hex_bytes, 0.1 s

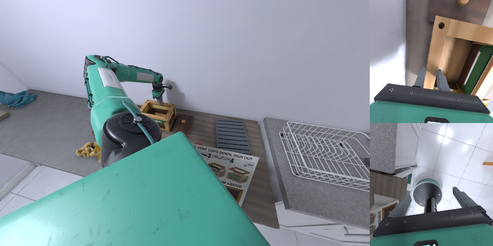R 495 458 -161, 0 100 0, 21 0 -98, 110. L -192 618 766, -1 100 -1, -25 -1 -97, 27. Base. Head 58 48. Camera 751, 0 75 67, 100 0 0

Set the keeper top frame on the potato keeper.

800800800800800800000803800816800800800FF3800800800800800
